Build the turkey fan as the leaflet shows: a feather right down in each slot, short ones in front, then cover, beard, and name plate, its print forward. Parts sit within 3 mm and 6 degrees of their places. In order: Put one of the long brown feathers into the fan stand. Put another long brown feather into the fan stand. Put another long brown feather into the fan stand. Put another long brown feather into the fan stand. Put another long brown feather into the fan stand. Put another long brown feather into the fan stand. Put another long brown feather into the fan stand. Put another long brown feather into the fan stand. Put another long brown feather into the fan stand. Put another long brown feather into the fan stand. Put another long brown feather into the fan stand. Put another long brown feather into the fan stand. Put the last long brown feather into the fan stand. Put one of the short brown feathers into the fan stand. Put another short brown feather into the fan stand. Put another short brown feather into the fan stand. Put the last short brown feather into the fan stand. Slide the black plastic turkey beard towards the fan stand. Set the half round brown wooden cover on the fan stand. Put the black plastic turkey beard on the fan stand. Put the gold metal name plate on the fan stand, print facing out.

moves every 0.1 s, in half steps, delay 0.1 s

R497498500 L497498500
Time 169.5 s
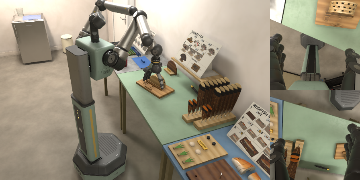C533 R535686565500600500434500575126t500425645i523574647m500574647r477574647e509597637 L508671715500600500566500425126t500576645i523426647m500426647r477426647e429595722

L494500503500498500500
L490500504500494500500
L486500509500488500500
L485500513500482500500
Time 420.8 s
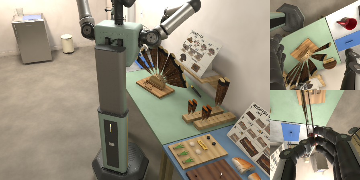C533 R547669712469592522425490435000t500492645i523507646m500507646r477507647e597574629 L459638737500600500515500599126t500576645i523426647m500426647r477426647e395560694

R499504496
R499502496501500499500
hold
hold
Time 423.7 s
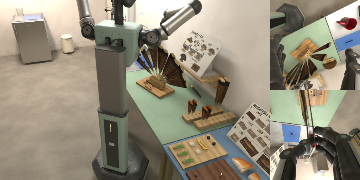C533 R547673712470593523425491435000t500492645i523507646m500507646r477506647e599578630 L459638737500600500515500599126t500576645i523426647m500426647r477426647e395560694

R501506496
R501506496
R499508496
R499508496
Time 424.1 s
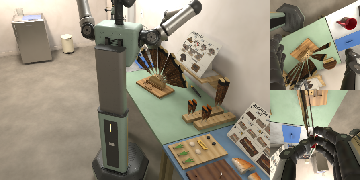C533 R547676711470592523425491435000t500492645i523507646m500507646r477506647e600579631 L459638737500600500515500599126t500576645i523426647m500426647r477426647e395560694

R499508496
R500508497
R501508496
R501506496
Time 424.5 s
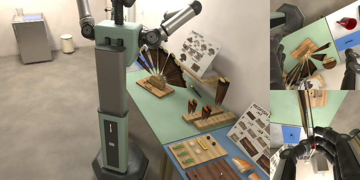C533 R547678711470593523425491435000t500492645i523507646m500507646r477506647e600579631 L459638737500600499515500599126t500576645i523426647m500426647r477426647e395560694

R500506497
R499510496
R500498497
R499496499
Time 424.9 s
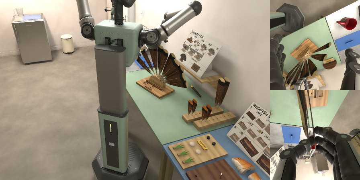C533 R547678711470593523425491435000t500492645i523507646m500507646r477506646e601580631 L458638737500600500515500599126t500576645i523426647m500426647r477426647e395560694

hold
R497498497
hold
hold
Rt500505498i500497499m500497499r500497499
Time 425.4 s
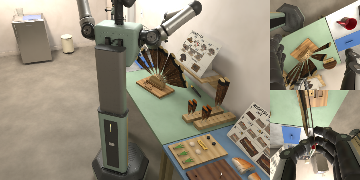C533 R547678711470593523425491435000t500492645i523507646m500506646r477506646e600579631 L459638737500600499515500599126t500576645i523426647m500426647r477426647e395560694

Rt500501500i500499500m500499500r500499500
Rt500499500i500501500m500501500r500501500
hold
Rt500499500i500501500m500501500r500501500
Rt500499500i500501500m500501500r500501500
Rt500496500i500504500m500503500r500503500
Rt500492500i500507500m500507500r500507500
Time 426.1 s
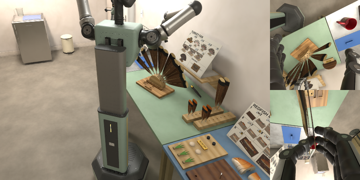C533 R547678711470593523425491435001t500490646i523509646m500508647r477508647e600579631 L459638737500600499515500599126t500576645i523426647m500426647r477426647e395560694

Rt500491499i500509500m500509500r500510500
Rr500508500
hold
Rt500498500m500502500
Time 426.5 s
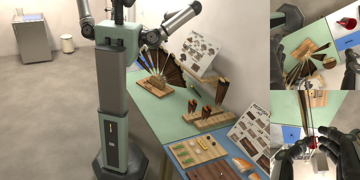C533 R547678711470593523425491435017t500482645i523517646m500516647r477517647e600579631 L459638737500600500515500599126t500576645i523426647m500426647r477426647e395560694

hold
hold
R501488496
R506478491
R510466490
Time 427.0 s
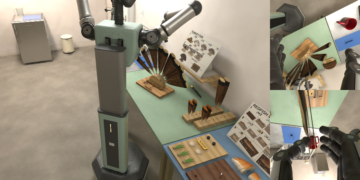C533 R548676711469592523425491435019t500480645i523518646m500518647r477518647e601579629 L459638737500600499515500599126t500576645i523426647m500426647r477426647e395560694

R513456487
R514450486
R518452481
R529462470500502500500
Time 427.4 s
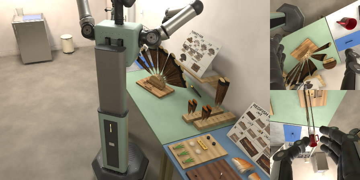C533 R551667708469592523425491435019t500480645i523518646m500518647r477518647e601576622 L459638737500600499515500599126t500576645i523426647m500426647r477426647e395560694

R543476456500504500500
R559488443501506499500
R568496433501506499500
R571502430501506499500
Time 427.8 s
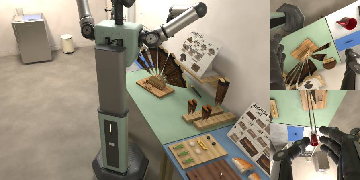C533 R560663700470592524423492437019t500480645i523518646m500518647r477518647e605580610 L458638737500600499515501599126t500576645i523426647m500426647r477426647e395560694

R573504431503506497500e530570420
R573504431503506497500
R567502434500506497500
R547502451500504497500
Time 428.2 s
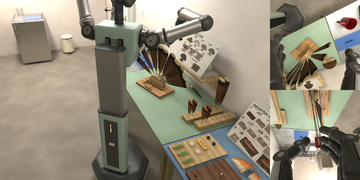C533 R576663686472592528420494440019t500480645i523518646m500518647r477518647e612596591 L459638737500600499515500599126t500576645i523426647m500426647r477426647e395560694

R526500470
R519500477499502499500
R518500479499504499500e504538493
R517500477e501528490
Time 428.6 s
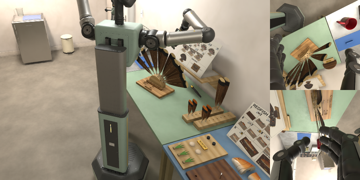C533 R585664678473592529419494442019t500480645i523518646m500518647r477518647e615614585 L459638737500600499515501599126t500576645i523426647m500426647r477426647e395561694

R518500476e497506483
R521500473500502497500t500501500i500499500r500499500
R533502460501504499500
R546504444503504500500e451418416
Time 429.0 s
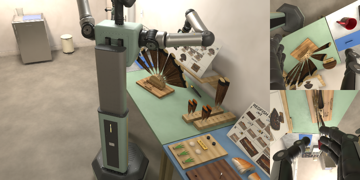C533 R589664674474592530418495443019t500480645i523518646m500518647r477518647e614614581 L459638737500600500515500599126t500576645i523426647m500426647r477426647e395560694

R558504434503506500500e441422417
R564506431504506499500
R568508430506506500500m500499500
R573508431504506501500
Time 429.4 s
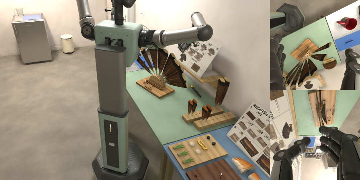C533 R603666659475591533416497447018t500481645i523517646m500518647r477517647e599597560 L458638737500600500515500599126t500576645i523426647m500426647r477426647e396560694

R571512430504506501500
R568514430507506501500
R567514428507506501500t500501500r500499500
R567514428507506501500t500504499i500499500m500498500r500497500
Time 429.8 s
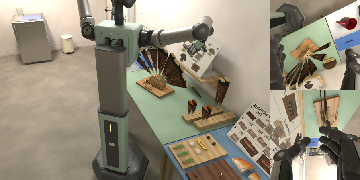C533 R617668646475589538414497450018t500481645i523517646m500517647r477517647e593594554 L459638737500600499515501599126t500576645i523426647m500426647r477426647e396561694

R565516430506508503500t500501500i500501500m500499500r500499500
R567516431506508503500i500499500
R567518431507506501500i500501500r500500499
R567520431509506503500i500499500r500501500
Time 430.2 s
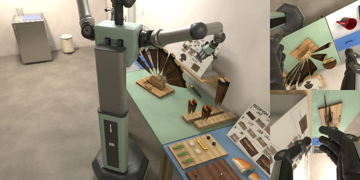C533 R634672630475586545411498455015t500483644i523517646m500516647r477516647e590593552 L459638737500600500515500599126t500576645i523426647m500426647r477426647e396561694

R568522430507506504500r500501500
R568522430507506504500r500500501
R567520431509506503500i500501500r500501500
R565520433509508503500t500503499i500499500m500498499r500498499
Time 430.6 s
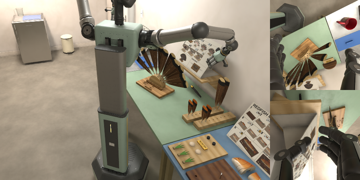C533 R648677617474583550409497458015t500483645i523516646m500516647r477516647e593594555 L459638737500600500515500599126t500576645i523426647m500426647r477426647e396561694

R560524435506506503500t500501500m500499500r500499500
R554532438504504501500i500499500r500499500
R542536448503504500500t500504499i500498500m500498500r500498500
R529536461t500499500i500499500m500500501r500499500
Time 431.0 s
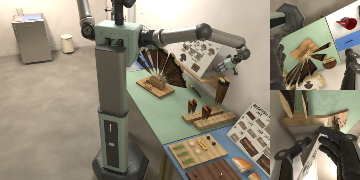C533 R663684601475579556408497462013t500484644i523516646m500515646r477515646e602600563 L459638737500600500515500599126t500576645i523426647m500426647r477426647e395561694

R518530473m500501500r500501500
R510520481t500498501m500501500r500501500
R504512487
hold
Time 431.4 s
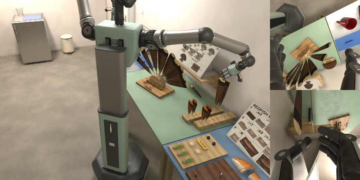C533 R668690596475579556407498462014t500483645i523515646m500515647r477515646e605605566 L459638737500600500515500599126t500576645i523426647m500426647r477426647e395561694

hold
hold
hold
R497504497
R496510499503498500500
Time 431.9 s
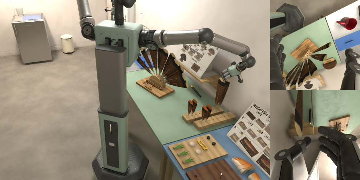C533 R668690596475579556407498462014t500483645i523515646m500515646r477515646e605605566 L459638737500600500515500599126t500576645i523426647m500426647r477426647e395561694

R497518500
R497522500
R496526499
R496526499
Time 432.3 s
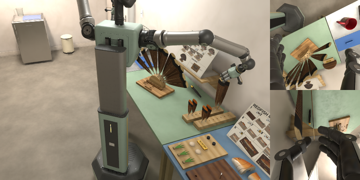C533 R668695596475578557408498462014t500483645i523515646m500515646r477515646e606609566 L459638737500600500515500599126t500576645i523426647m500426647r477426647e396561694

R496520499
R496512499
R496506499
hold
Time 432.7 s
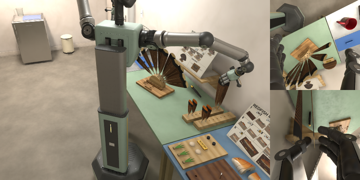C533 R668699596475578557408498462014t500483645i523515646m500515646r477515646e607611566 L459638737500600499515500599126t500576645i523426647m500426647r477426647e395561694

hold
Rt500502500i500499500m500499500r500499500
Rt500505500i500496500m500495500r500496500
Rt500505500
Rt500505500i500496500m500495500r500496500
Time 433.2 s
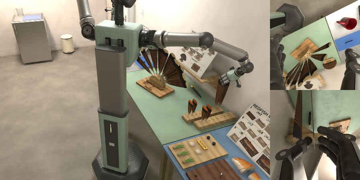C533 R668700596475578557408498462007t500486645i523512646m500512647r477513646e607611566 L459638737500600500515500599126t500576645i523426647m500426647r477426647e395561694

Rt500505500i500496500m500495500r500495500
Rt500505500i500496500m500495500
Rt500505500i500496500m500495500r500495500
Rt500501500i500496500m500499500r500495500
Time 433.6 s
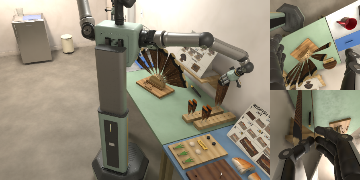C533 R668700596475578557408498462000t500491645i523508646m500508647r477508647e607611566 L459638737500600500515500599126t500576645i523426647m500426647r477426647e395561694

Rt500502499i500501500m500498499r500499500
Rt500505497i500499499m500497498r500499499
Rt500509496i500498499m500495498r500498498
Rt500509496i500496499r500497498
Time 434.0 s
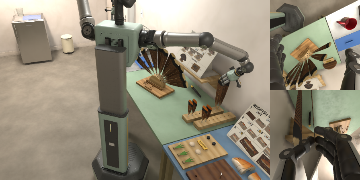C533 R668700596475578557408498462000t500491645i523508646m500507647r477507646e607611566 L459638737500600500515500599126t500576645i523426647m500426647r477426647e395561694

hold
Rm500494498
hold
hold
R496496499
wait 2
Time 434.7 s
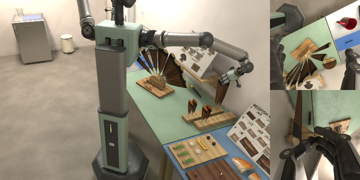C533 R667700596475578557408498462000t500492645i523507646m500507647r477507646e607611566 L459638737500600500515500599126t500576645i523426647m500426647r477426647e395561694

hold
R496492499499500501500
R499488499499498504500
R499482499497496506500
R497478500496496507500
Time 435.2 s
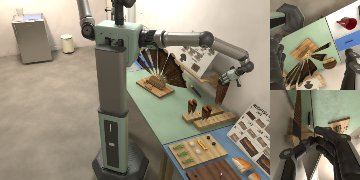C533 R667698596473578556408496461000t500492645i523507646m500507647r477507646e607610567 L459638737500600500515500599126t500576645i523426647m500426647r477426647e395561694

R497468500499496507500
R496464499500496506500
R486462495
R470466488
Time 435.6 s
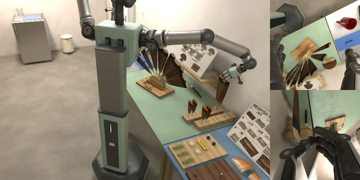C533 R667692596467578553410491458000t500492645i523507647m500507647r477507646e608605572 L459638737500600500515500599126t500576645i523426647m500426647r477426647e395561694

R450476482500500500500
R433486477
R419492477
R409492479e444476432
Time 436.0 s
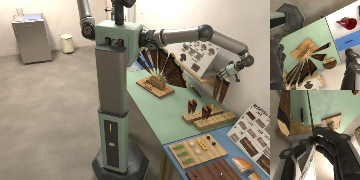C533 R656688592468578553409491458000t500492645i523507647m500507647r477507646e599597560 L459638737500600500515500599126t500576645i523426647m500426647r477426647e395561694

R407492490
R405490506
R408488525
R414488542
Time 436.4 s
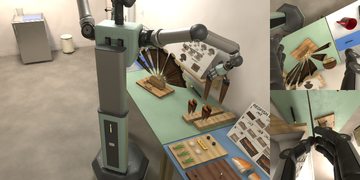C533 R637686592468578553409491459000t500492645i523507647m500507647r477507646e584594545 L459638737500600500515500599126t500576645i523426647m500426647r477426647e396560695

R420488554
R427486558
R430486563500498500500
R432484565500496500500
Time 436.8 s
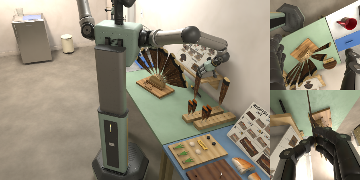C533 R620684604468578553410491458000t500492645i523507647m500507647r477507646e574596537 L459638737500600499515500599126t500576645i523426647m500426647r477426647e396560695

R432482565500496500500
R433480566500494500500e490518487
R435476567499492499500i500496497
R436474569499492499500
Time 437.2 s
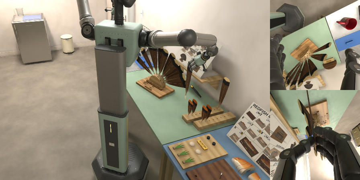C533 R606680619466579551411491455000t500492645i523507647m500507647r477507646e572599535 L459638737500600500515500599126t500576645i523426647m500426647r477426647e396561694

R437474570499492499500
R439474572499492499500
R437474573497492500500i500498499m500494497e538520515
R437476570499492501500
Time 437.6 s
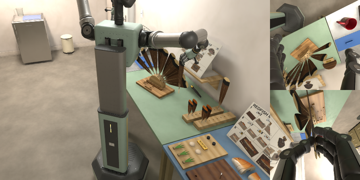C533 R593675634464581547414491450000t500492645i523506645m500507647r477507646e577602537 L459638737500600500515500599126t500576645i523426647m500426647r477426647e396560694

R437476570500490500500
R439476572499490499500
R439476572499492499500
R439476569499492499500
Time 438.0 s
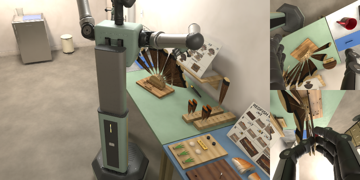C533 R580670650462582543417491444000t500492645i523507645m500507647r477507646e590605546 L459638737500600500515500599126t500576645i523426647m500426647r477426647e396560694

R439476569499492499500
R437476570499492499500
R439476572499492499500
R440476570499492499500
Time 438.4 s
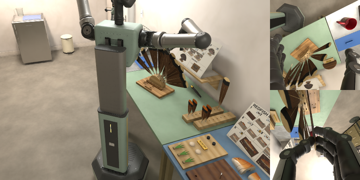C533 R569666664460583540420491440000t500492645i523507645m500507647r477507646e602609559 L459638737500600500515500599126t500576645i523426647m500426647r477426647e396560694

R442480569499492499500
R444484566497494497500e556584669
R444490566493496496500e535566682
R444496572491496494500e511526675
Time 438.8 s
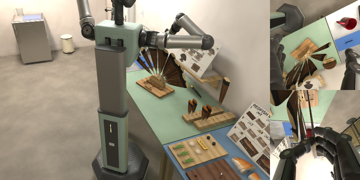C533 R555662681459584535424490436000t500492645i523507645m500507647r477507646e618627599 L459638737500600500515500599126t500576645i523426647m500426647r477426647e395560695

R442502577490496490500e495482660
R440508579489498489500e479456645
R445512577487498487500e469450632
R447518577486500486500e457446628
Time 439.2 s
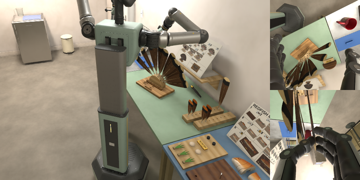C533 R544663698464589526425489435000t500492645i523507645m500507647r477507646e615620631 L459638737500600500515500599126t500576645i523426647m500426647r477426647e395560694

R450520577486500486500e445440617
R450520577487500487500e435432604
R449522579487500487500e424428599
R449520579486500489500e411428595
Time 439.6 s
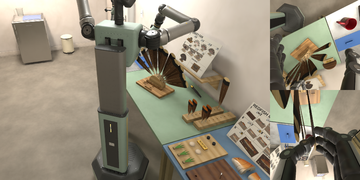C533 R534668715473595516424489436000t500492645i523507645m500507647r477507646e601606654 L459638737500600500515500599126t500576645i523426647m500426647r477426647e395560694

R453520574486500489500i500498500m500493497e404436585
R457520567489500489500e401446574
R468522556490500490500e413462558
R485526547493500493500e427476546
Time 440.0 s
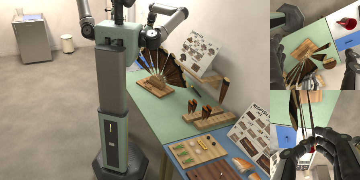C533 R525673729481598506423489437000t500492645i523507646m500507647r477507646e585595667 L458638737500600499515500599126t500576645i523426647m500426647r477426647e395560694

R499530535496502496500
R507530524497500497500
R510524513499500499500
R509516508
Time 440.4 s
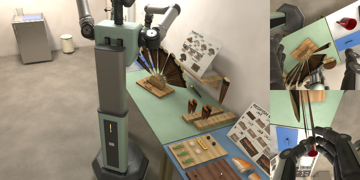C533 R523679738485599501423489437000t500492645i523507646m500507647r477507646e574594675 L458638737500600500515500599126t500576645i523426647m500426647r477426647e395560694

R503510503501500499500
hold
hold
hold
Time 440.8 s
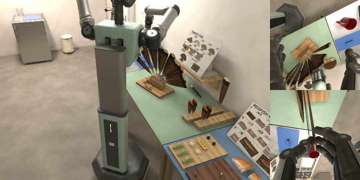C533 R525682740486599501423489438000t500492645i523507646m500507647r477507646e573595676 L458638737500600499515500599126t500576645i523426647m500426647r477426647e395560694

hold
hold
R503498497
R504500496
R504500496
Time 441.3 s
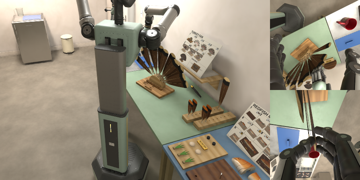C533 R525682740486599501423489438000t500492645i523507646m500507647r477507646e573595676 L458638737500600499515500599126t500576645i523426647m500426647r477426647e395560694

hold
hold
R500498497499500499500
R499498496497500497500t500511495i500497499m500491496r500496499
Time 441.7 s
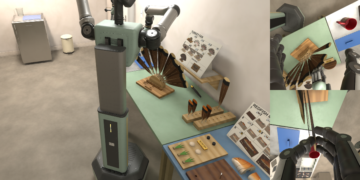C533 R525682740486599500423489438000t500492645i523507646m500507647r477507646e573595676 L458638737500600499515500599126t500576645i523426647m500426647r477426647e395560694

R499498496497500497500i500496499
R499498496496500499500
R497498494496500499500t500511495m500490496
R497500494497500497500
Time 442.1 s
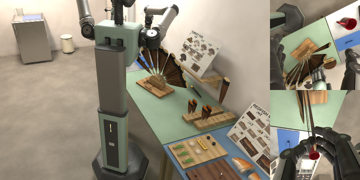C533 R525682739487599498422489438000t500493645i523506646m500507647r477506646e571595677 L458638737500600499515500599126t500576645i523426647m500426647r477426647e395560694

R499500496497500497500e480490506
R501498496497500497500
hold
hold
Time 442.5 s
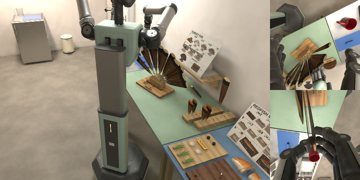C533 R525682739489599496422489438000t500493645i523506646m500507647r477506646e568593678 L458638737500600499515500599126t500576645i523426647m500426647r477426647e395560694

hold
R501500496
R501502496
R501502496499500501500
R501502496
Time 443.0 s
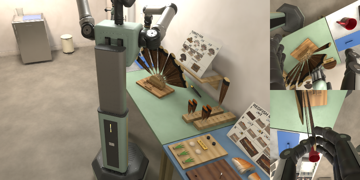C533 R525682739489599496422489438000t500493645i523506646m500507647r477506646e568593678 L458638737500600499515500599126t500576645i523426647m500426647r477426647e395560694

hold
R501500496
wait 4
R500498494
R501502493
